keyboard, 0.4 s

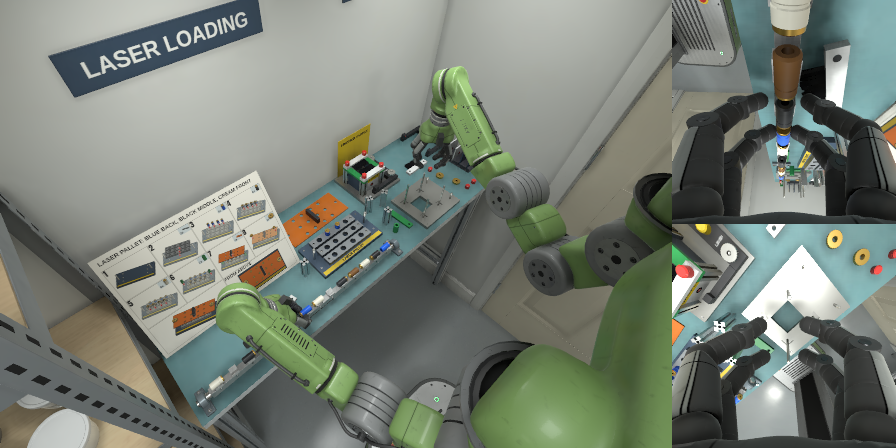R 282 708 813, 0 100 6, 100 0 -3, 30, tips 19 -23 146, 18 23 146, -18 23 146, -18 -23 146. L -96 838 366, 34 89 31, -67 0 74, 30, tips 18 23 147, 18 -23 147, -18 -14 148, -18 14 147. Base. Camera 874, 0 78 62, 100 0 0

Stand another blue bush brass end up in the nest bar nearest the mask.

R> x1 L> r6 x1 middle 0 1 0 ring 0 -2 0
